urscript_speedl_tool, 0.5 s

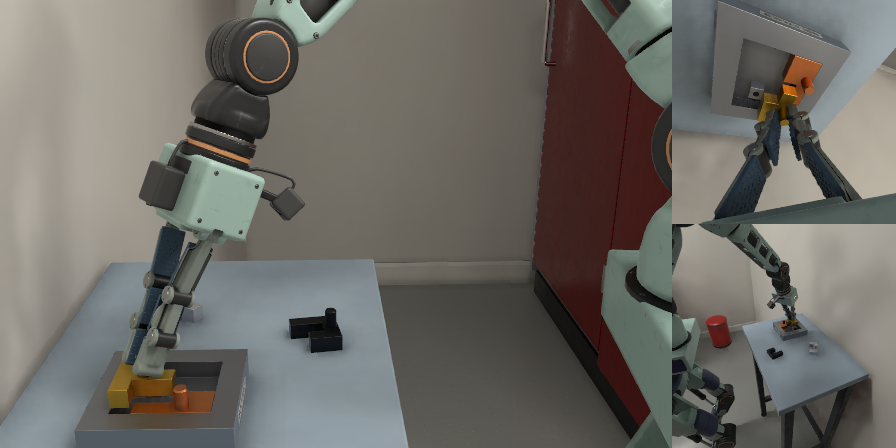R -172 331 606, -34 90 -26, 59 -1 -81, 12. Camera 408, 0 33 94, 100 0 0

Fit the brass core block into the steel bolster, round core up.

speedl(in_tool([0.006, 0.000, 0.009, 0.01, 0.01, 0.00]), a=5)
rq_move(255)
